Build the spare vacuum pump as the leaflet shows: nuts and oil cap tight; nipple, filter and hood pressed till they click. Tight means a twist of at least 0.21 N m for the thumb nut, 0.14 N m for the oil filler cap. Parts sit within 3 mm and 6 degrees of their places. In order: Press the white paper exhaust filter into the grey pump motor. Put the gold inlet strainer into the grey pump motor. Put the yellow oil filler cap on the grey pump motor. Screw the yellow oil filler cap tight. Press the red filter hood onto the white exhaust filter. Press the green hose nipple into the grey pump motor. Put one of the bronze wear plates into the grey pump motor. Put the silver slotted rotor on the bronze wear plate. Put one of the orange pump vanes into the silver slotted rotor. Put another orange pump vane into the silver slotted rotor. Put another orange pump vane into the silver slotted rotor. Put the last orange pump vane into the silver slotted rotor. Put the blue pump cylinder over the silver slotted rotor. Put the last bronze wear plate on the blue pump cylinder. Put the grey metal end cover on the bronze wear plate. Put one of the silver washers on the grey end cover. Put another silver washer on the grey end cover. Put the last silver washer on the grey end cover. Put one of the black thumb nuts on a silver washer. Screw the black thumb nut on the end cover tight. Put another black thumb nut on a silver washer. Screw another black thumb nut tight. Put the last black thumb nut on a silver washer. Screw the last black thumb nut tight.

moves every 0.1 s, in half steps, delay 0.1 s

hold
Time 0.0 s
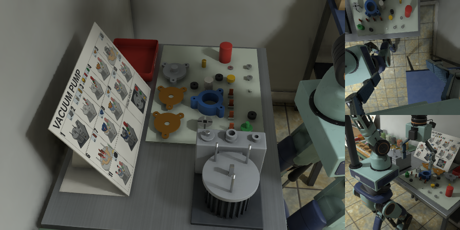C546 R610633496500600500491500600138e643556415

Re510504504
Re522512508
hold
hold
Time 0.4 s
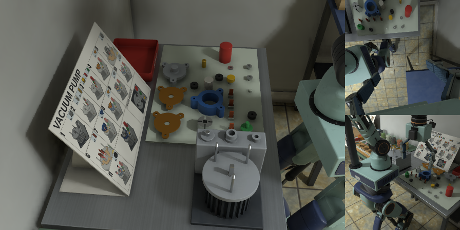C546 R610633496500600500491500600138e646557416

hold
hold
hold
B492500500
B477500500
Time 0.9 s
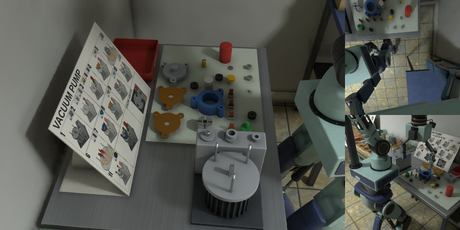C546 R610633496500600500491500600138e647558416

B462500500
B454500500
B453500500
B460500500
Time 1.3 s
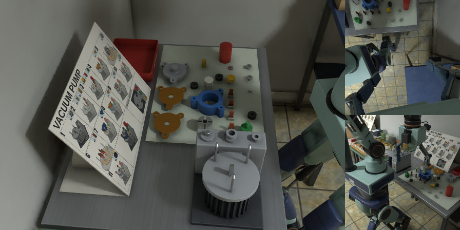C546 R626633498500600500491500600138e665558418

B476500500
hold
hold
hold
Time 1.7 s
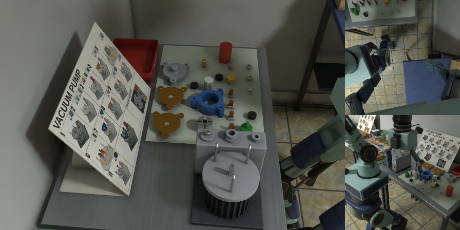C546 R636633498500600500491500600138e672558418

hold
hold
hold
R493502499500502500500
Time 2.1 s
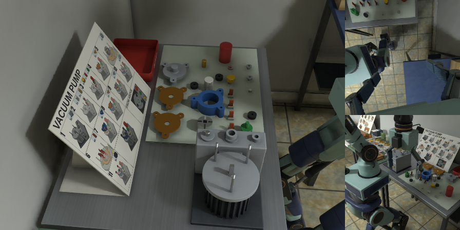C546 R635633498500600500491500600138e671558418

R486504498500504500494
R474506496500508500500
R463508494500512500490
R450510491500516500500
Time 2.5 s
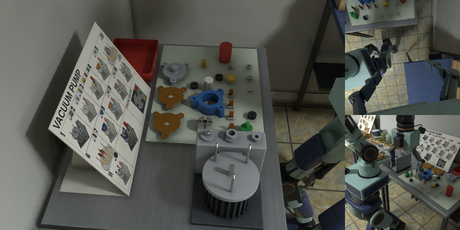C546 R631634498500600500496500600130e670557419

R435514489500520500490
R425516485500522500500
R421518484500524500488
R418518484500526503500
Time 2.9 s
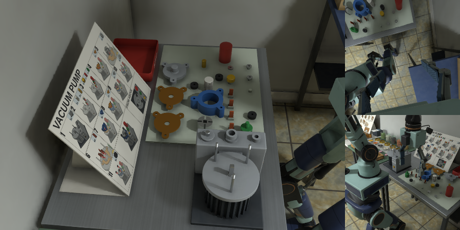C546 R614638495501600500514500599112e658552420

R414518486500528503488
R415518484500526503500
R417518483500526500488
R417518483500526500500
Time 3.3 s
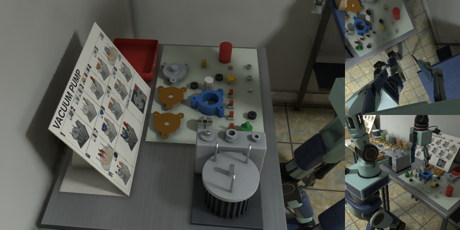C546 R596642491501600500534500594094e644548422

R417518483500526503488
R415518484500526503500
R417518486500526503488
R415520484500526503500
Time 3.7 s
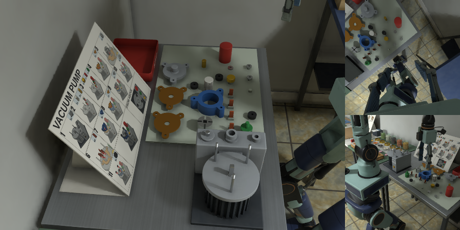C546 R577646488501600500552500585076e630547424

R415522482502526501488
R412520482502526501500
R413520485499528502488
R416524487499528502500
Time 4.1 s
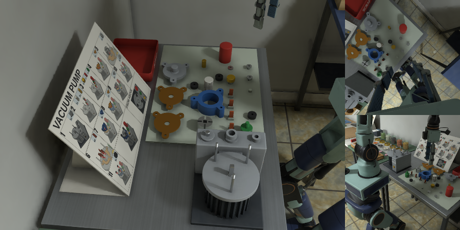C546 R558651484501600500569500573059e613548424

R417530489502528501487
R421536487502528501500
R425544485500528503500
R431554488500522503500
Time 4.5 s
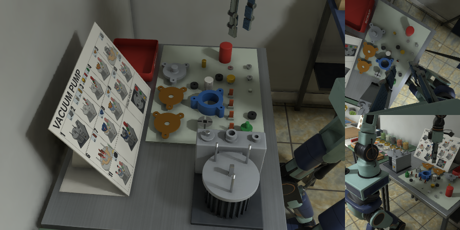C546 R543658482501600500581499558046e600551424

R440560490500514503500e429530493
R450568491500510503500
R457574492502510501500
R467572495502508501500
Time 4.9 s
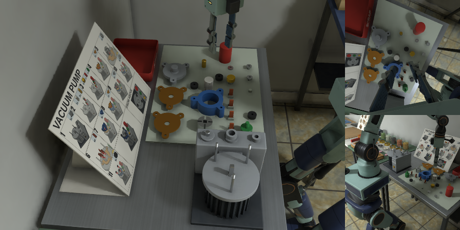C546 R529674479501600500588500548046e581560423

R474564496500506503500
R481552497500506503500
R486540498500506500500
R490528496
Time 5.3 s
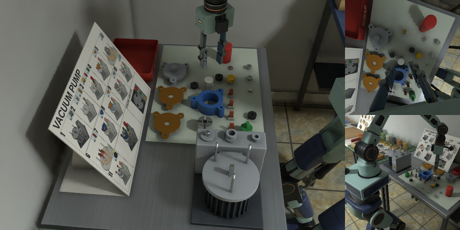C546 R524686478500600500590500543046e572566424

R495518496
R498508499
hold
hold
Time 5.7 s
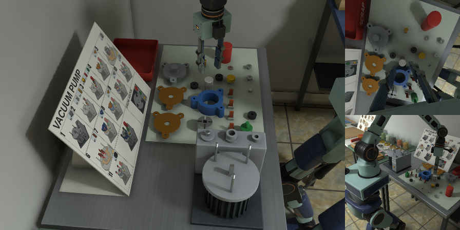C546 R524688478500600500590500543046e571567425

hold
R500500500500502500500
hold
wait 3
R500504500
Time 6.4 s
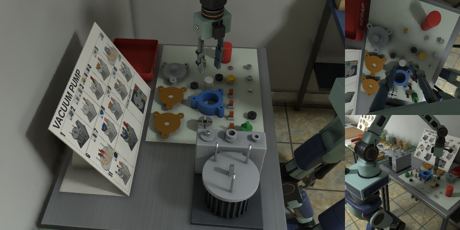C546 R524688478500600500591500542046e571567425

R500508500500500503500
R501516498
R501522498
R500530500
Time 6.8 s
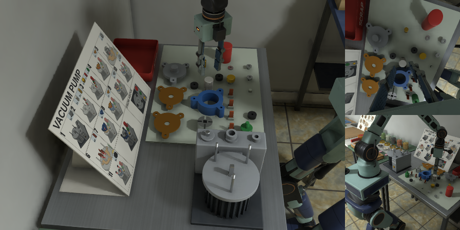C546 R524691478499600500591501542046e570567425

R500538500
R503540500
R504538501
R502532501500498500500
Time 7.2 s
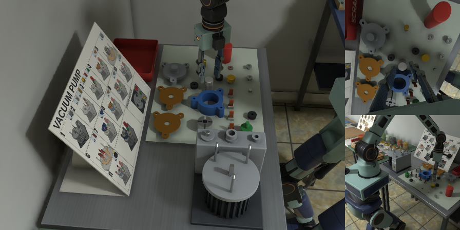C546 R524700478499600500591501542046e566571427

R500526500
R498516499
R500510500
hold
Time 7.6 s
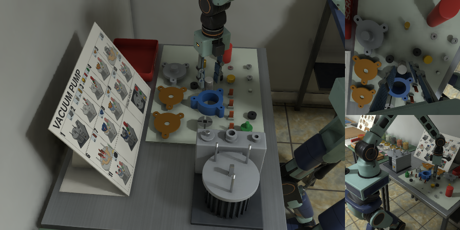C546 R524704478499600500590501543046e565573428

hold
hold
R500500500500500500460
R500500500500500500460
R500500500500500500460
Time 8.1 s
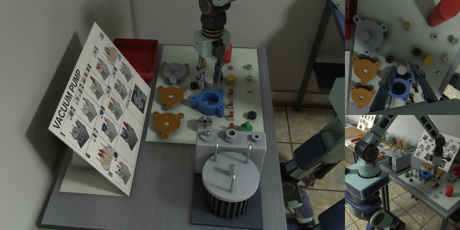C546 R524704478499600500590501543044e564573429

R500500500500500500465
hold
hold
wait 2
R500494500
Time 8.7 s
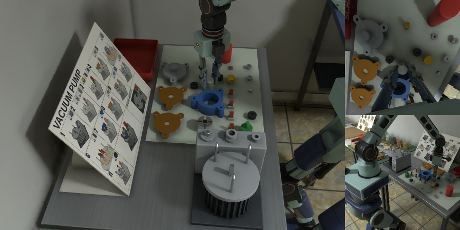C546 R524704478499600500590501543028e564573429

R500486500501500498500
R501474498501498498500
R500462497
R500448500500498500500
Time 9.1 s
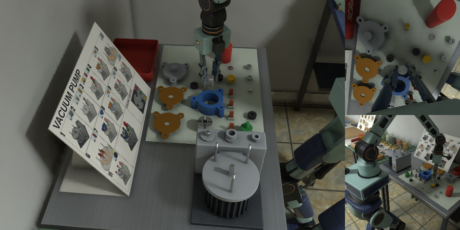C546 R524699478500600500590500544028e567570427

R500440500498496499500
R497428497498494499500
R498422493500494500500
R497422479500492500500
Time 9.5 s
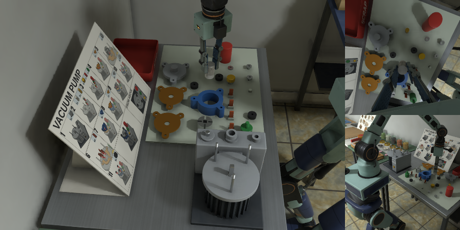C546 R524683477500600500588500547028e575564424

R496428468500488500500
R494440455500478497500
R492454445500470497500
R490466435500468500500
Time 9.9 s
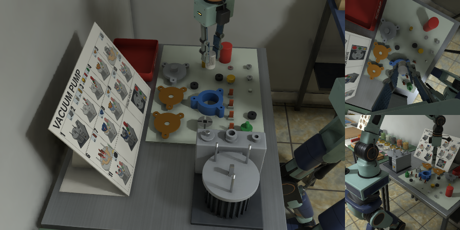C546 R523670468500600500580500560028e584558419

R491474425500468500500
R489476421498468499500
R489476421498468499500
R489474424498468499500
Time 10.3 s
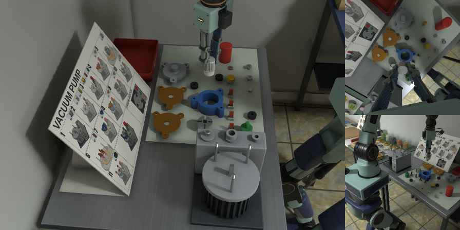C546 R520664451500600501563499578028e591554415

R492472421498468499500
R492472418500468500500
R490474420499468502500
R489474421497468500500
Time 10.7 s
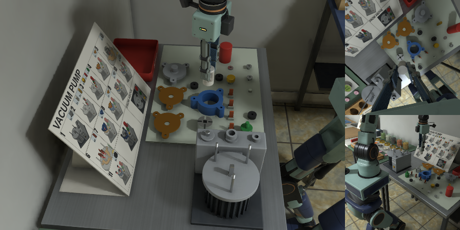C546 R518658433500600501542500591028e596552412

R488476423498468499500
R491480423500468500500
R495484421500470500500
R499494419498476499500
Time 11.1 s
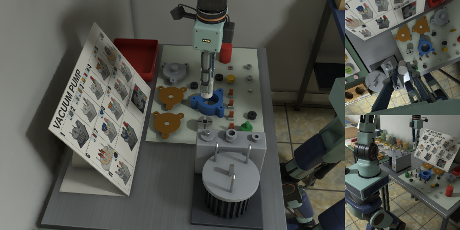C546 R516653416500600501519499598028e599552410

R500508421498484499500
R501520429500490500500e495506475
R502526443499494502500
R501532466
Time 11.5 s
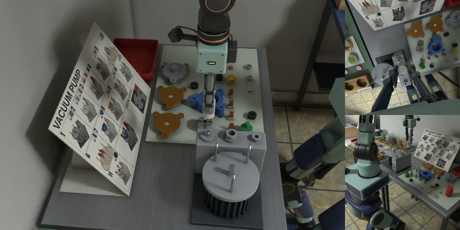C546 R517656402500600501510499599028e598552406

R499534489
R500528497
R500518500500498500500
hold
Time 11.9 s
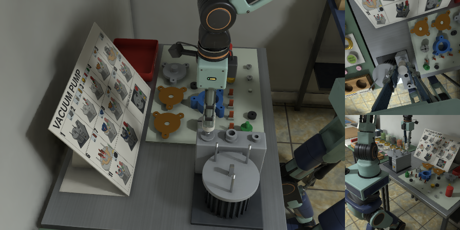C546 R517663399500600500509500600028e595554404

R502502501500500500500
hold
R500500500
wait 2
R500502500
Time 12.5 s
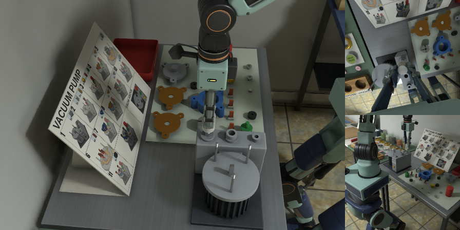C546 R517663399500600500509500600028e595554404

R500506500
R500508500
R500508500
R500510500
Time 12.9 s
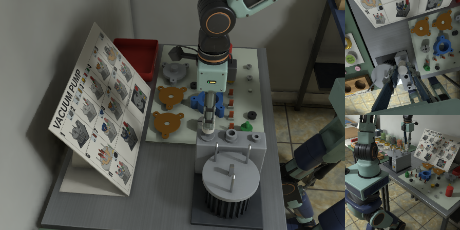C546 R517665399500600500509500600028e595554404

R500510500
R500508500
R500508500
R499510502
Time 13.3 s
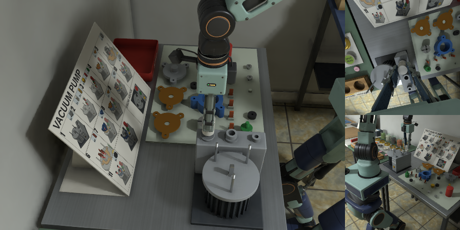C546 R517667399500600500509500600028e594554403

R499510502
R500508500
R500508500
R500508500
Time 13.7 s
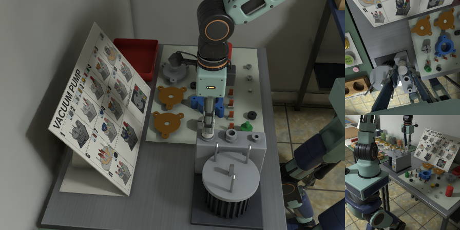C546 R516669399500600500509500600028e593555403

R500508500
R500506500
hold
hold
hold
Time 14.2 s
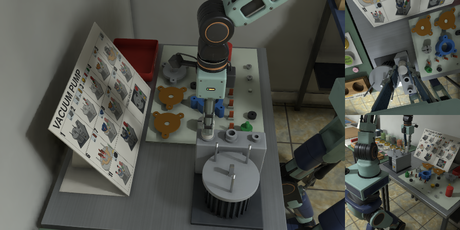C546 R516669399500600500509500600028e593555403

R500502500
R500500500
hold
R500498500
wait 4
R500498500500500500516
hold
hold
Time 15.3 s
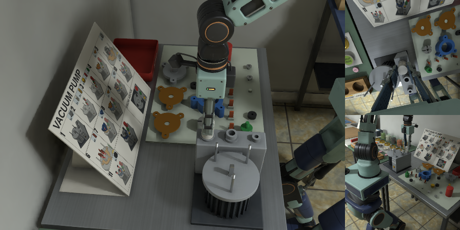C546 R516669399500600500509500600034e593555403

hold
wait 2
R500494500
R500484500
R500470500
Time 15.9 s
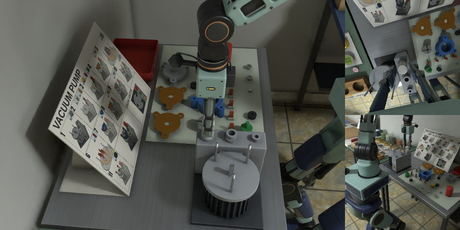C546 R516668399500600500509500600044e593555403

R502460501501500498500
R502448507
R503440518500500500503
R503452545
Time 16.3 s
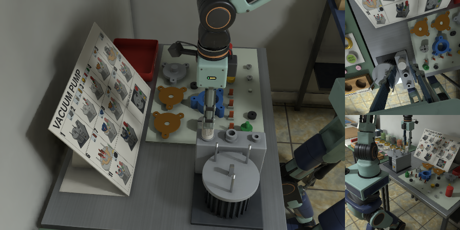C546 R517658400500600500509500600044e598552406

R505472571500500500496
R506494585
R507508589501500498496
R507514589
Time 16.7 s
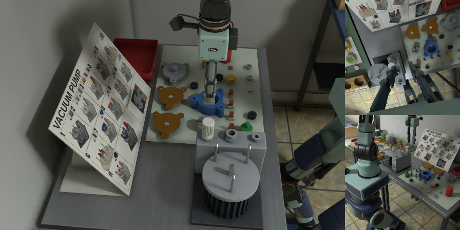C546 R518653415500600500509500600040e600551410

R506516587
R505518589
R505522589
R503526588
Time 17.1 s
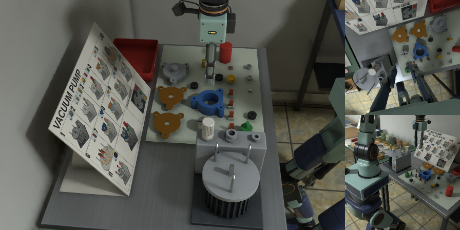C546 R519657435501600500509500600040e596552414

R504532586500500500497
R504532583500500500507
R504532581
R503534582e463516518
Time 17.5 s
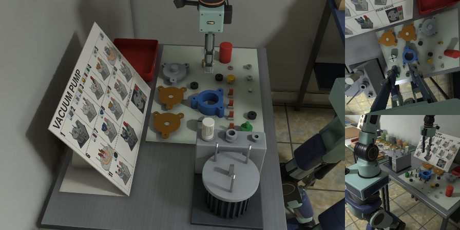C546 R520664454501600500509500600037e589555419

R501536581
R503536582
R503532582502500501496
R503532582
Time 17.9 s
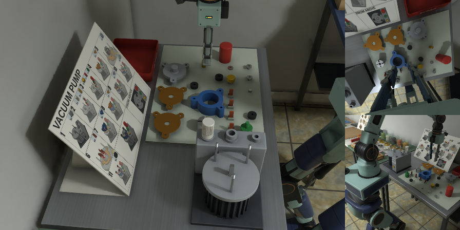C546 R520671469501600499509500600037e582559423

R501534581502500501497
R503534582
R503534585
R504536586
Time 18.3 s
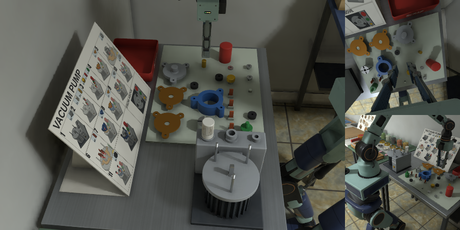C546 R521679490501600500509500600032e573567436

R505540582
R503550569
R499562555502502501503
R501568533e473540527
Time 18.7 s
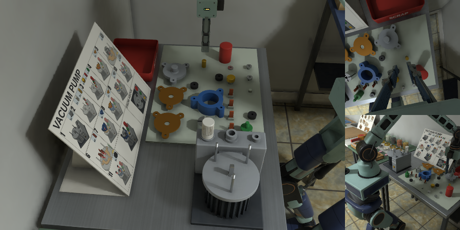C546 R522689506501600500509500600032e567576447

R501566514502500501496
R503556503
R501544498
R500530500
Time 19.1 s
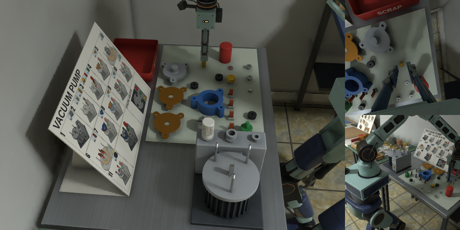C546 R522702509501600500509500600030e563583450

R498520499
hold
R500502500
hold
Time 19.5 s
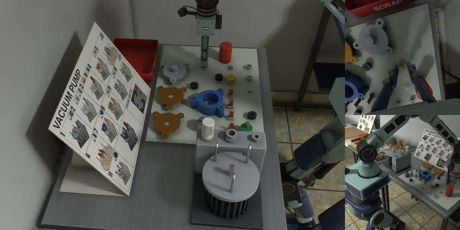C546 R522706509500600500509500600030e562584451

hold
R500500497500500500496
R500500497500500500491
hold
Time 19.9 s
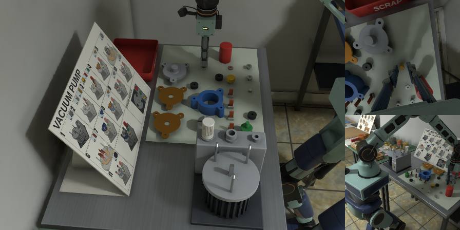C546 R522706509500600500509500600026e562584451

hold
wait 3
R501500498500500500479
hold
R498500499
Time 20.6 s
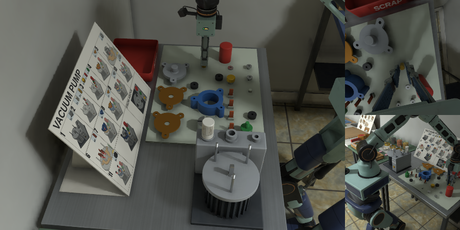C546 R522706509500600500509500600018e562584451

hold
hold
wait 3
R500490500
R500480500
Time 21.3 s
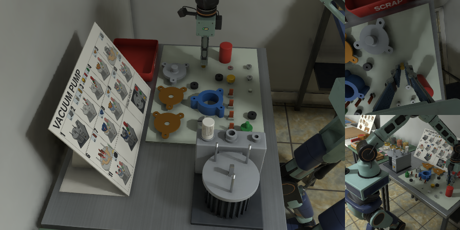C546 R522706509500600500509500600014e563583451

R500468500
R500460500
R501452498
R501440498
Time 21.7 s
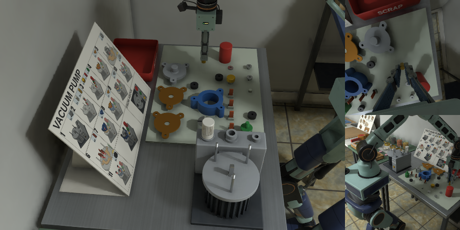C546 R522699509500600500509500600014e565579449

R502430491
R503426479
R504432456
R506444436
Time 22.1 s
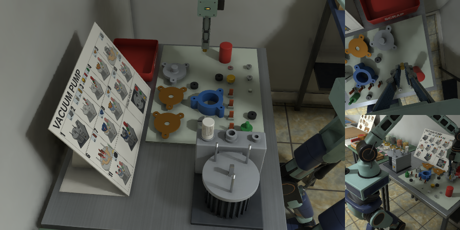C546 R522683505500600500509500600014e571570442

R506462426
R507472419e529466446
R508478414
R508480414
